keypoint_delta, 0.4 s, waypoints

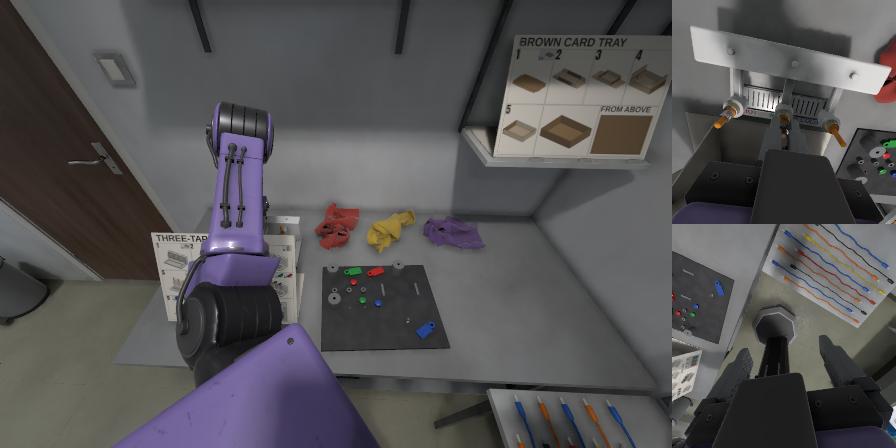R 371 290 -5, 0 100 0, 60 0 -80, 94. L -277 622 605, 0 100 0, 100 0 -4, 13. Base. Head 53 45. Camera 782, 0 71 70, 100 0 0

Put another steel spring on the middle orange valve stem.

R500500500 L499512500495500501505500501 B500500500
